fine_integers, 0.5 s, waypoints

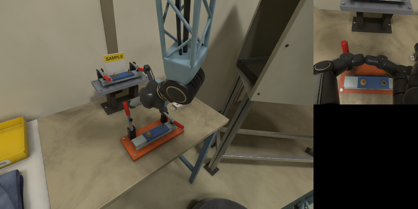R 663 56 218, 72 -22 -66, -29 -96 0, 0, tips 0 -14 158, 30 110 168, 0 7 159, -30 111 167. Base. Camera 334 421 583, 45 -65 -62, -80 -60 5
66274,5585,21842,27291,-4011,12270,0,0,-1355,15756,3034,11000,16828,0,681,15887,-3034,11089,16736,0,0,0

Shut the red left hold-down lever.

75570,8200,21342,26434,-3932,13838,0,0,-1188,15627,3034,10994,16834,0,559,15832,-3034,10984,16750,5,1,2
